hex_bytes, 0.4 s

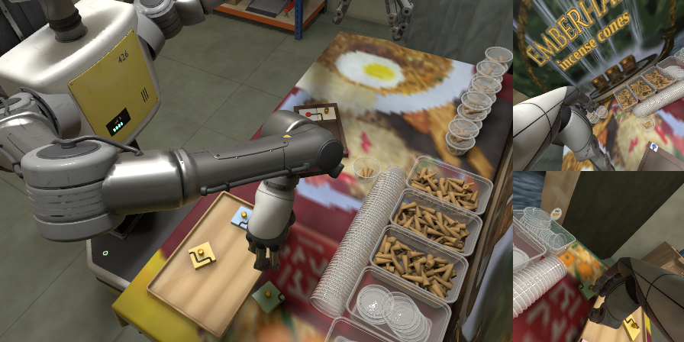R -14 669 335, 0 100 -1, -43 -1 -90, 30, tips 15 28 134, 26 73 136, 6 74 135, -11 43 71. L 182 430 693, 0 100 0, -89 0 45, 104, tips 9 10 133, 25 -112 135, 7 -113 135, -11 -113 131. Camera 754, -6 78 62, 100 8 0

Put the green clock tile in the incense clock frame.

84BA228898117F7A94B828008008008008008008008008008008008008067FF7FF800800800000800800800800800800800800800800800800
